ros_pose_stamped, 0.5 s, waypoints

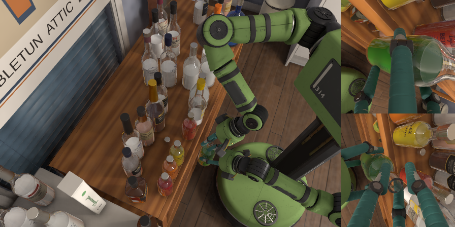R 420 -98 176, 50 -16 -85, 81 -27 52, 24. L 406 -86 77, 36 -63 -68, 34 -59 73, 65. Camera 682 211 1071, -17 -46 -87, -94 35 0
right_pose: {position: {x: 0.4203, y: -0.0982, z: 0.1761}, orientation: {x: 0.780, y: 0.564, z: 0.159, w: 0.220}}
right_gripper: {position: 0.0239}
left_pose: {position: {x: 0.4060, y: -0.0859, z: 0.0768}, orientation: {x: 0.887, y: 0.237, z: 0.103, w: 0.383}}
left_gripper: {position: 0.0651}

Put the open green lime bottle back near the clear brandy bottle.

right_pose: {position: {x: 0.4197, y: -0.0981, z: 0.1762}, orientation: {x: 0.780, y: 0.564, z: 0.159, w: 0.221}}
right_gripper: {position: 0.0002}
left_pose: {position: {x: 0.4051, y: -0.0855, z: 0.0778}, orientation: {x: 0.887, y: 0.237, z: 0.104, w: 0.383}}
left_gripper: {position: 0.0995}
